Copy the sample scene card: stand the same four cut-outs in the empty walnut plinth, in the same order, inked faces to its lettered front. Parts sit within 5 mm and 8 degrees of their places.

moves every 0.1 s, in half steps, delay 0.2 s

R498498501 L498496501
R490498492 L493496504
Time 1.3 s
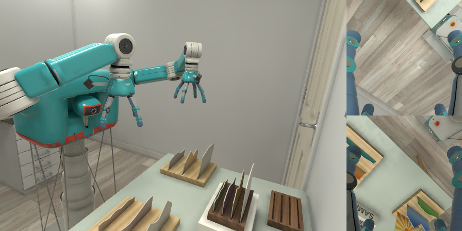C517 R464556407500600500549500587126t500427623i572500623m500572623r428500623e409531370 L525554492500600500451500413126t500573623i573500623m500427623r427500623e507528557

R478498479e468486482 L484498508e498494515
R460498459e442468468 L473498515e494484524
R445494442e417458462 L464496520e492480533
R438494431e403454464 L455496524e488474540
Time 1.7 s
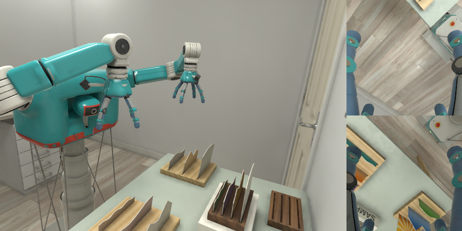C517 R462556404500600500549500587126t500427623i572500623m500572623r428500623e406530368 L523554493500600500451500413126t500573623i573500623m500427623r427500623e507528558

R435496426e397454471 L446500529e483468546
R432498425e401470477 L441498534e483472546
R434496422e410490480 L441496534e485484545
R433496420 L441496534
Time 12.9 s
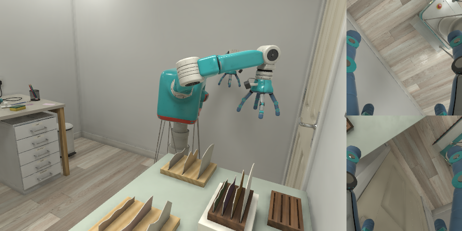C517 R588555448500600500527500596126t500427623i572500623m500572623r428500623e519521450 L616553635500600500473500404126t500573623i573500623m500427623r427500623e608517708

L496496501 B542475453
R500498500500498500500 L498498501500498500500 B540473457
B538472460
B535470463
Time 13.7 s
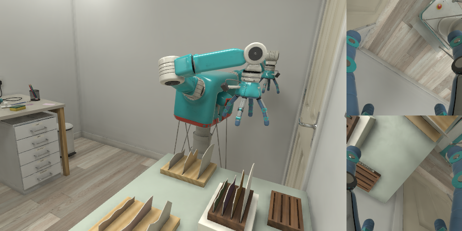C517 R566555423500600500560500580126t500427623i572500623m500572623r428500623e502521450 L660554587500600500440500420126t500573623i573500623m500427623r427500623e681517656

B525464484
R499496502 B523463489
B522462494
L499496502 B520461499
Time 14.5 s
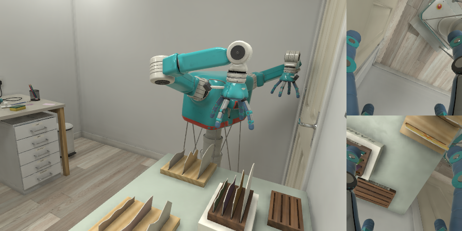C517 R552555415500600500573500568126t500427623i572500623m500572623r428500623e493521454 L674553559500600500427500432126t500573623i573500623m500427623r427500623e709517621

hold
hold
hold
hold
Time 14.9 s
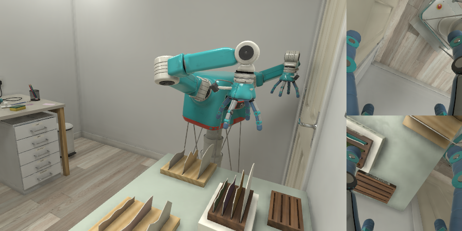C517 R558555414500600500571500571126t500427623i572500623m500572623r428500623e498521450 L674554562500600500429500430126t500573623i573500623m500427623r427500623e708517624

hold
hold
hold
hold
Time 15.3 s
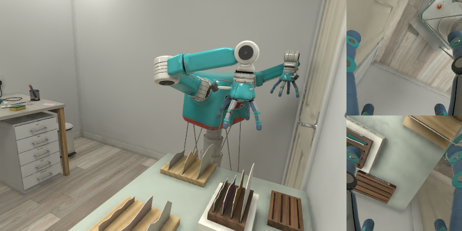C517 R558555414500600500571500570126t500427623i572500623m500572623r428500623e498521450 L674554562500600500429500430126t500573623i573500623m500427623r427500623e708517624

hold
B500500500
R500500500 L500492500e504506493
Re495488503 L495482503e510510485
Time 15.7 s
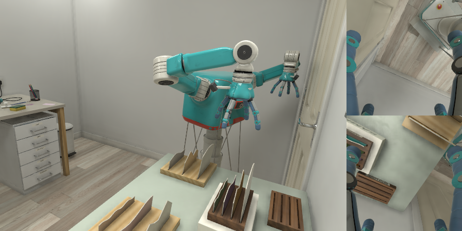C517 R557555414500600500571500570126t500427623i572500623m500572623r428500623e497521450 L674553562500600500429500430126t500573623i573500623m500427623r427500623e708517623

R508500500500498500500e503482497 L500474506500498500500e508504492
R514500496e503476497 L503470505500498500500e507496494
R502498501e498472501 L497464505e507490488
R491498504e491468504 L494460502e508488483
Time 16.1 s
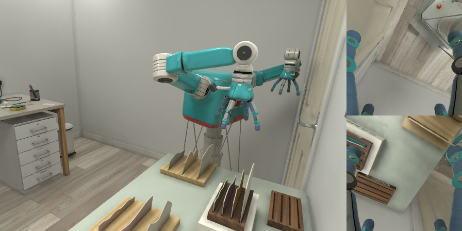C517 R557555414500600500571500570126t500427623i572500623m500572623r428500623e496518451 L674550562500600500429500430126t500573623i573500623m500427623r427500623e709518621

R490498503e489468505 L497462497500502500500e506486482
Re491470504 L501466496e506486484
R494496502500502500500e493474504 L499468498e505490486
Re497480503 L498474501e503496487
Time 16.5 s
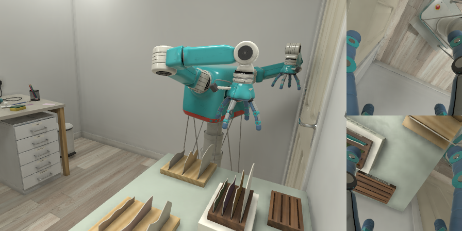C517 R557555414500600500571500570126t500427623i572500623m500572623r428500623e496512451 L674543562500600500429500430126t500573623i573500623m500427623r427500623e711515619

Re498488501 L499484502e503504487
Le503510489
hold
hold
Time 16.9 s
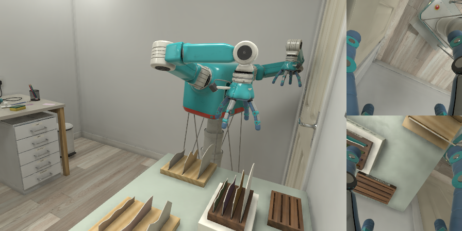C517 R557555414500600500572500570126t500427623i572500623m500572623r428500623e495508451 L674538562500600500429500430126t500573623i573500623m500427623r427500623e712514616

hold
hold
R481502493498502501500t500505500i495500500m500495500r505500500
R462508481496506501500t500509500i491500500m500491500r509500500
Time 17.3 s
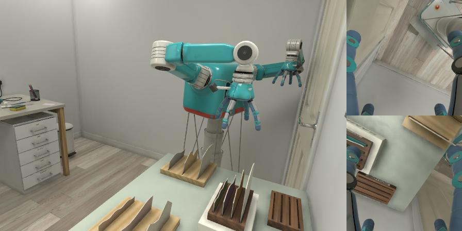C517 R557555414500600500571500570126t500427623i572500623m500572623r428500623e495508451 L674538562500600500429500430126t500573623i573500623m500427623r427500623e712515615

R436520469494510502500t500511500i489500500m500489500r511500500
R417528462492512502500t500510500i489500500m500489500r511500500
R408534456490514503500t500507500i489500500m500489500r511500500
R407536452490516503500t500506500i489500500m500489500r511500500
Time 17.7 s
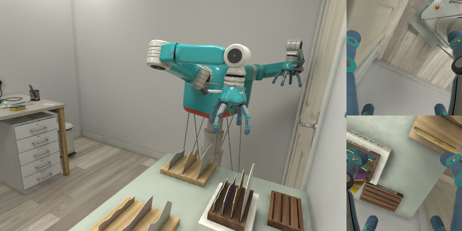C517 R547559409499600497575503566111t500438623i562500624m500562624r438500624e491507454 L674538562500600500429500430126t500573623i573500623m500427623r427500623e712515615

R407536452490516503500t500505500i489500500m500489500r511500500
R407536452490516503500t500506500i489500500m500489500r511500500
R407536452490514503500t500507500i489500500m500489500r511500500
R407536452490514503500t500508500i489500500m500489500r511500500
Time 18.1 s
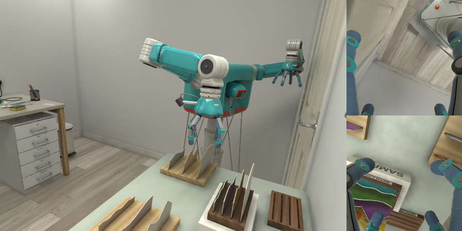C517 R527567399496599491582508557089t500446624i549500624m500549624r451500624e485506460 L674538562500600500429500430126t500573623i573500623m500427623r427500623e712515615

R407536452490516503500t500508500i488500500m500488500r512500500
R405536453488516503500t500508500i487500500m500487500r513500500
R407536452488514503500t500511499i487500499m500487499r513500499
R409536452490514503500t500512499i488500499m500488499r512500499
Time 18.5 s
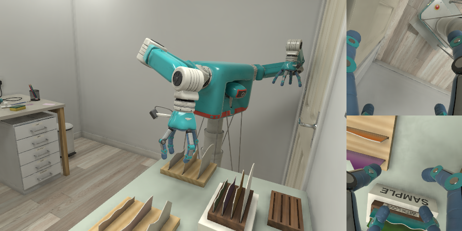C517 R507576388493599485588513546067t500456624i536500624m500536624r464500624e483506461 L674538562500600500429500430126t500573623i573500623m500427623r427500623e712515615

R411538451490514503500t500512500i494500500m500494500r506500500
R409538452490514503500t500512500i495500500m500495500r505500500
R411536453492512502500i499500500m500499500r501500500
R419534459492512502500t500507497i486500495m500486495r514500495
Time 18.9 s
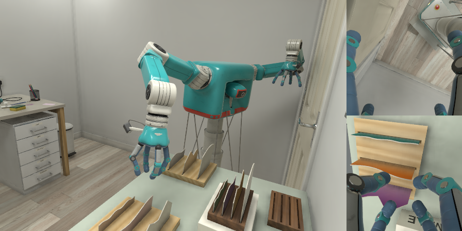C517 R487585377490597479592518536040t500470623i524500623m500524623r476500623e484510458 L674538562500600500429500430126t500573623i573500623m500427623r427500623e712515615

R441528472492510502500t500503500i499500500m500499500r501500500
R463520485494508502500t500506498i491500496m500491496r509500496e514522484
R482510494t500515494i482500490m500482490r518500490
R495500497498502501500t500500501i501500500m500501500r499500500
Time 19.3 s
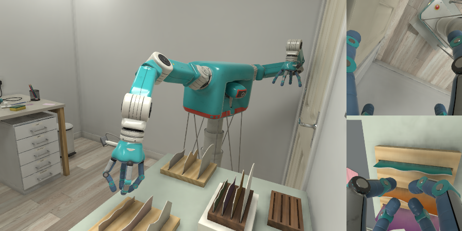C517 R472592370487596475594520528026t500478622i517500622m500517622r483500622e488519453 L674538562500600500429500430126t500573623i573500623m500427623r427500623e712515615

Ri510500505m500510505r490500505
Rm500513506
R501496502t500494502i511500503m500511503r489500503
R505496511502500499500
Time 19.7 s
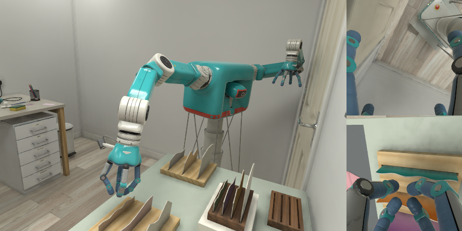C517 R471593369486596474594521526022t500481622i516500622m500516622r484500622e490520451 L674538562500600500429500430126t500573623i573500623m500427623r427500623e712515615

R510496522505500497500t500497500m500504500
R515498533509500496500
R518500539511500495500
R517500535509500496500
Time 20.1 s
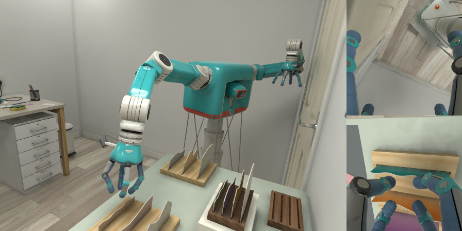C517 R472593372487596477595519526035t500476623i524500623m500524623r476500623e488518453 L674538562500600500429500430126t500573623i573500623m500427623r427500623e712515615

R511498526507500496500
R506498513
hold
hold
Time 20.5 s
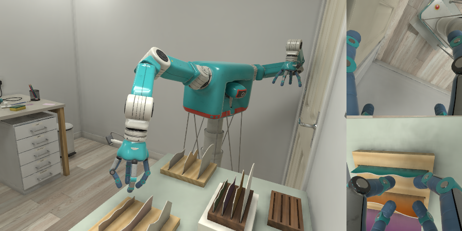C517 R476594379490598483595514527036t500476623i525500623m500525623r475500623e486515456 L674538562500600500429500430126t500573623i573500623m500427623r427500623e712515615

hold
hold
hold
R498496501
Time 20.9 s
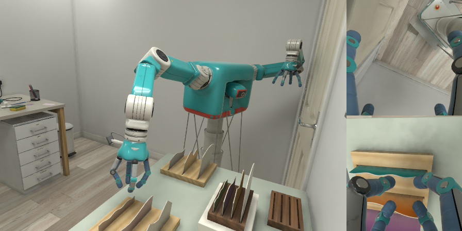C517 R476594379490598483595514528036t500476623i525500623m500525623r475500623e486515456 L674538562500600500429500430126t500573623i573500623m500427623r427500623e712515615

hold
hold
R498512501
R498530499
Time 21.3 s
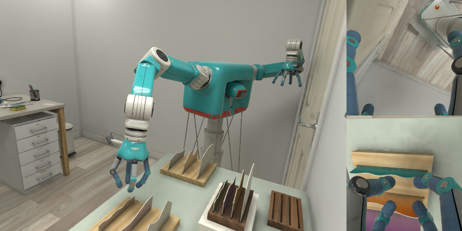C517 R476594379490598483595514528036t500476623i525500623m500525623r475500623e486515456 L674538562500600500429500430126t500573623i573500623m500427623r427500623e712515615

R497546497
R497552495
R495546495
R493534496t500504500i495500500m500496500r505500500
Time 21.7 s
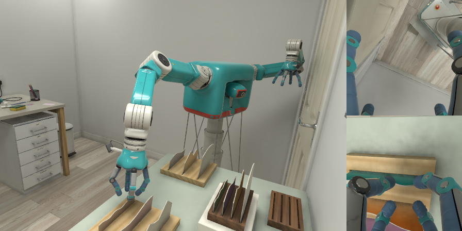C517 R475602378490598483595514528036t500476623i525500623m500525623r475500623e487518454 L674538562500600500429500430126t500573623i573500623m500427623r427500623e712515615

R493516498t500505500m500495500
R498504501t500505500i495500500m500495500r505500500
Rt500505500i494500500m500495500r506500500
R499498502t500505500i494500500m500495500r506500500
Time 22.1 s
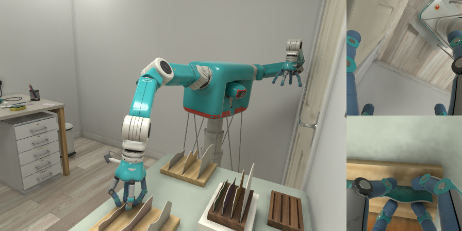C517 R474608377490598483595514528030t500479623i522500623m500522623r478500623e489524451 L674538562500600500429500430126t500573623i573500623m500427623r427500623e712515615

R496498501t500505500i494500500m500495500r506500500
R496498501t500505500i494500500m500495500r506500500
R497498503t500505500i494500500m500495500r506500500
Rt500505500i494500500m500495500r506500500
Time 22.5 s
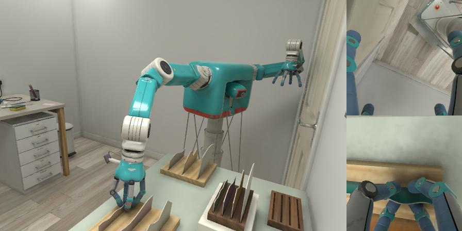C517 R474608378490598483595514527017t500486623i515500624m500516623r485500624e489524451 L674538562500600500429500430126t500573623i573500623m500427623r427500623e712515615

Rt500505500i494500499m500494500r506500499
R498496501t500505500i493500499m500494500r507500499
Rt500500499i498500499m500494499r501500499
R498494501t500504497i493500496m500494496r507500496
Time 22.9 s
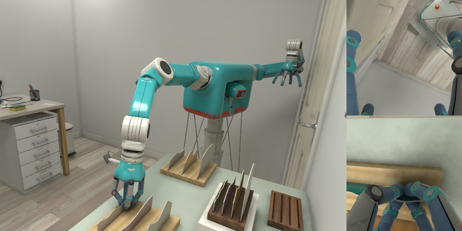C517 R474609378490598483595514528006t500491624i509500624m500510624r491500624e489524451 L674538562500600500429500430126t500573623i573500623m500427623r427500623e712515615

R499478502t500511494i484500490m500485491r516500490
R501460502t500516490i477500484m500478485r524500484
R501452502t500516490i476500483m500477484r524500483
R500458500m500478484
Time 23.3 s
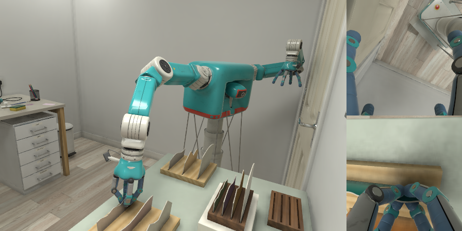C517 R474606378490598483595514528002t500493623i507500623m500508623r492500623e489523452 L674538561500600500429500430126t500573623i573500623m500427623r427500623e712515615

R500474500
hold
hold
hold
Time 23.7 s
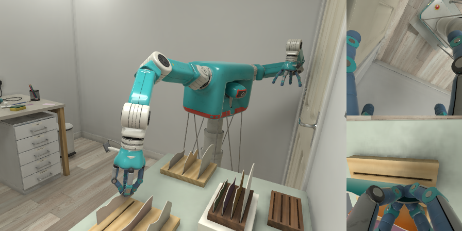C517 R474599378490598483595514528001t500493622i507500623m500507623r493500623e487519454 L674538562500600500429500430126t500573623i573500623m500427623r427500623e712515615

R510484508
R527470518
R556462531498500501500
R579466541
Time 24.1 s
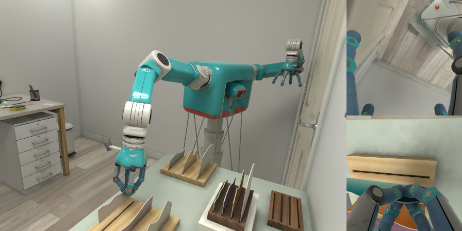C517 R475598379490598483595514527001t500493622i507500623m500507623r493500623e487518454 L674538561500600500429500430126t500573623i573500623m500427623r427500623e712515615

R591470548
R594476550500500500500
R596476549
R597476547500500500500
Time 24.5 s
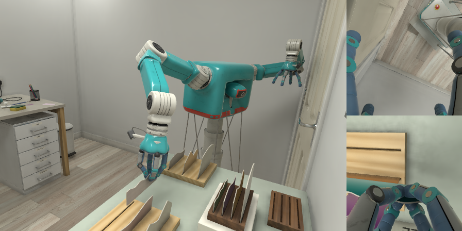C517 R490592386490598482595515527001t500493622i507500623m500507622r493500623e483509461 L674538562500600500429500430126t500573623i573500623m500427623r427500623e712515615

R600476548
R601476552498500501500
R601478552
R600478548
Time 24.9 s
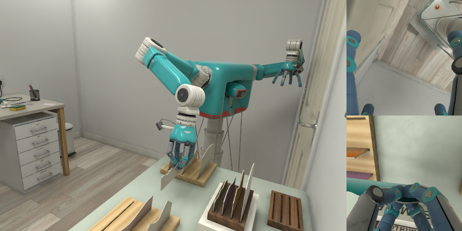C517 R514587398489598481595516527001t500493622i507500623m500507622r493500623e482506463 L674538562500600500429500430126t500573623i573500623m500427623r427500623e712515615

R598476549500500500500
R596474549
R598474549i477499483m500479485r523499484
R602476548501500502500i477499483r523499484e546518457
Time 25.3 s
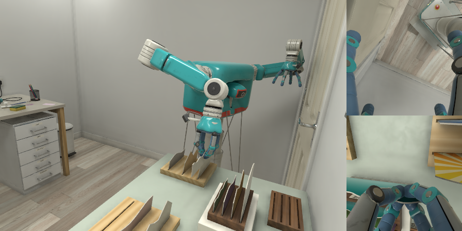C517 R535582408489597480595517527001t500493622i507500623m500507622r493500623e484507460 L674538562500600500429500430126t500573623i573500623m500427623r427500623e712515615

R602478543i477499483r523499484
R603480537498498501500i477499483r523499484 L500496500
R601494523i477499483r523499484
R601508500498500501500i477498483r523498484
